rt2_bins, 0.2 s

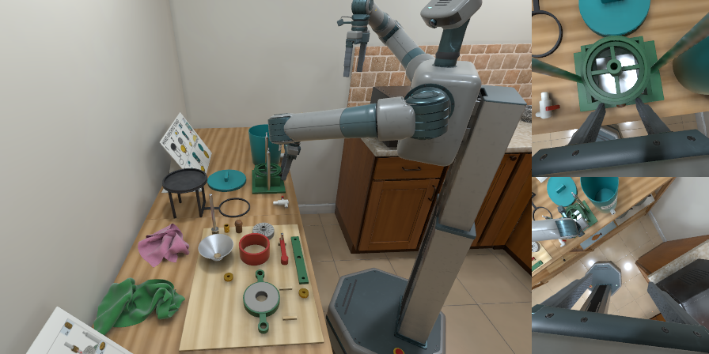R 396 -274 514, 0 0 -100, -19 -98 0, 128. L 620 -28 49, 21 12 -97, 51 -86 0, 70. Base. Camera 94 1114 771, 41 -76 -51, -88 -47 -1

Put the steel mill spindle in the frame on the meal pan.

0 128 128 128 128 128 128 0 105 129 138 129 126 134 116 128 128 128
